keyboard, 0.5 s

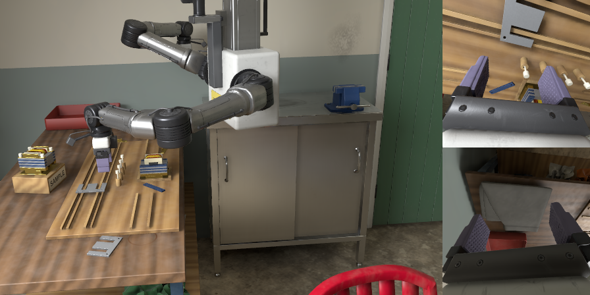R -191 421 2353, 0 100 0, 35 0 -94, 94. L -408 594 1482, 0 100 0, -14 0 99, 78. Base. Camera 703, -1 35 94, 100 2 0

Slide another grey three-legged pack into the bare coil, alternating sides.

L> a1 f39 s2 e2
